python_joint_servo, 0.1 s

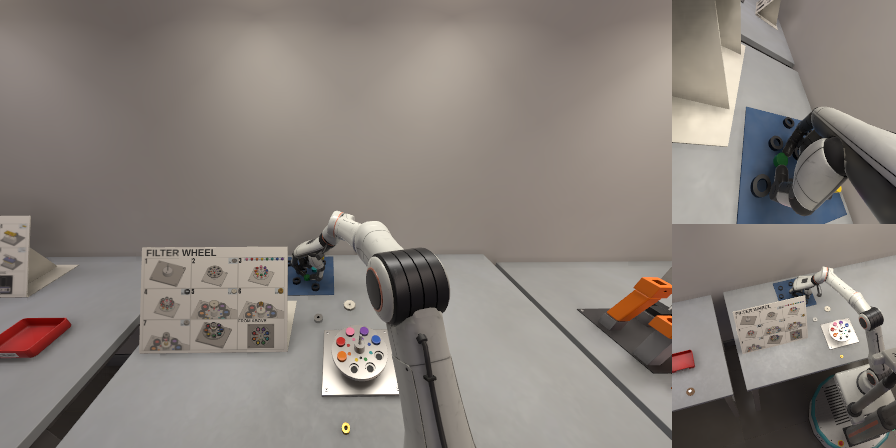R joints -11 34 77 21 58 -84, 723 247 25, 0 0 -100, 49 87 -1, 8, tips 25 45 154, 25 86 156, 9 64 89, -14 60 80, -31 59 72. Torso joints 384. Base. Camera 34 155 629, 88 -2 -47, -3 -100 0
arm.servo_j([-0.193, 0.590, 1.343, 0.370, 1.013, -1.472])
arm.gripper.move(0.008)
arm.move_thumb(0.025, 0.045, 0.154)
arm.move_index(0.025, 0.086, 0.156)
arm.move_middle(0.009, 0.064, 0.089)
arm.move_ring(-0.014, 0.060, 0.080)
arm.move_little(-0.031, 0.059, 0.072)
torso.move(0.384)
base.move(0.000, 0.000, 0.000)

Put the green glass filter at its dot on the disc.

arm.servo_j([-0.197, 0.468, 1.512, 0.392, 0.876, -1.334])
arm.gripper.move(0.000)
arm.move_thumb(0.025, 0.049, 0.152)
arm.move_index(0.025, 0.082, 0.154)
arm.move_middle(0.009, 0.064, 0.090)
arm.move_ring(-0.014, 0.061, 0.079)
arm.move_little(-0.030, 0.059, 0.072)
